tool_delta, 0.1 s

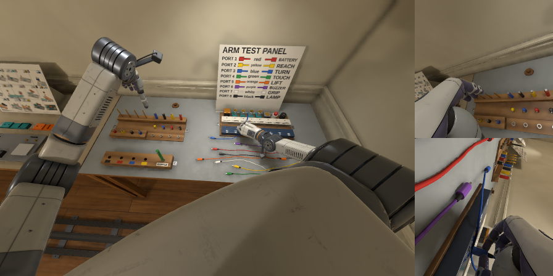R 225 687 529, 10 46 88, -99 -4 13, 1, tips 17 36 106, 18 58 108, 7 45 63, -10 43 56, -22 41 51. L -255 386 446, 0 100 0, 46 0 -89, 96, tips 15 12 123, 21 -106 124, 4 -106 125, -13 -107 122, -28 -104 102. Base. Camera 742, 0 84 54, 100 0 0

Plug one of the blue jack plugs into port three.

R512499505500501500499t504521486i505479485m500499501r500500500l500500500 L501499501500500500500 B500500500
